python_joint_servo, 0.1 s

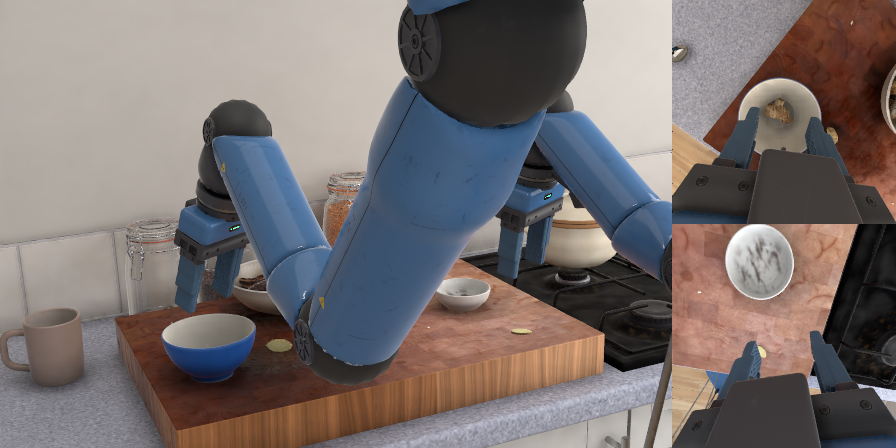R joints -3 32 91 1 -112 -20, 629 -182 147, 18 2 -98, 39 -92 5, 58. L joints 2 34 91 -10 -106 24, 660 271 171, 30 17 -94, 50 -87 0, 55. Torso joints 760. Camera -426 534 558, 89 -37 -27, -39 -92 -4
right.servo_j([-0.057, 0.559, 1.582, 0.010, -1.961, -0.342])
right.gripper.move(0.058)
left.servo_j([0.035, 0.586, 1.583, -0.166, -1.853, 0.416])
left.gripper.move(0.055)
torso.move(0.760)

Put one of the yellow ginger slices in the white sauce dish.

right.servo_j([-0.092, 0.470, 1.679, 0.015, -1.956, -0.536])
right.gripper.move(0.034)
left.servo_j([0.034, 0.608, 1.594, -0.169, -1.888, 0.410])
